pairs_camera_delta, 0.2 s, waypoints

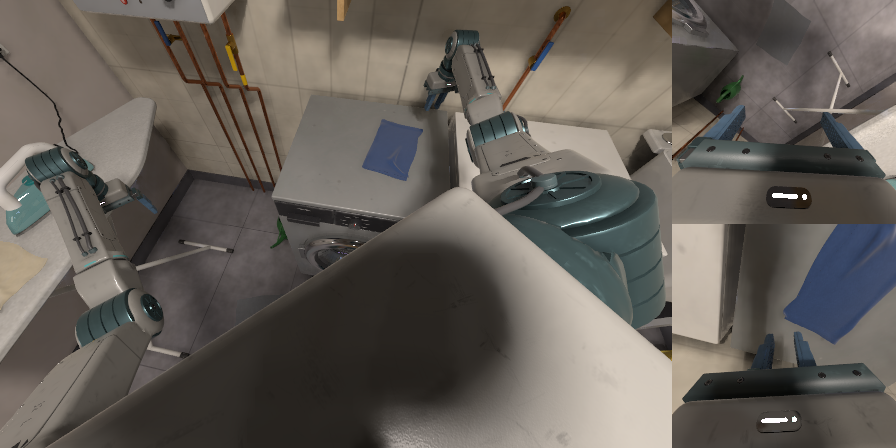R 345 -423 892, -4 36 93, -97 22 -12, 28. L -575 -14 699, 0 49 87, -83 49 -28, 110. Camera 691, 0 -49 -87

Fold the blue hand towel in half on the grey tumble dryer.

R: position x=+0 y=+14 z=+24 rotation rx=+0.1 ry=+0.0 rz=+0.0 | L: position x=+0 y=+14 z=+24 rotation rx=+0.1 ry=+0.0 rz=+0.0
